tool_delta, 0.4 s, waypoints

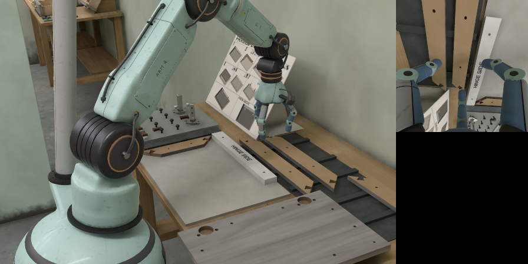R 183 595 1317, -1 100 0, -100 -1 1, 85, tips 0 -51 147, 44 25 146, -43 25 146. Base. Camera 699, -2 41 91, 100 5 0

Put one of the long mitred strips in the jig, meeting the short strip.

R517422560501500452500t500499500i500500500m500500500 B500500500
